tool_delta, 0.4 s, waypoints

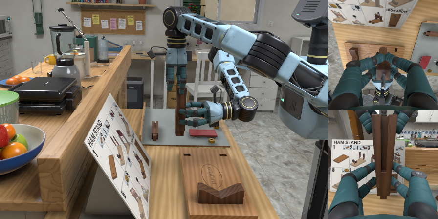R 69 346 981, -99 9 -8, -8 -1 100, 23, tips 19 -19 130, 19 21 131, -19 20 131, -19 -19 130. L 43 258 979, 1 100 0, -9 0 100, 0, tips 19 10 127, 19 -4 125, -19 -20 131, -19 20 130. Base. Camera 573, 1 32 95, 100 -3 0

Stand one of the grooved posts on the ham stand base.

R500500500500500500517t500488500i500511500m500512500r500488500 L500500500500500500500t500499500i500502499m500521492r500479492 B500500500
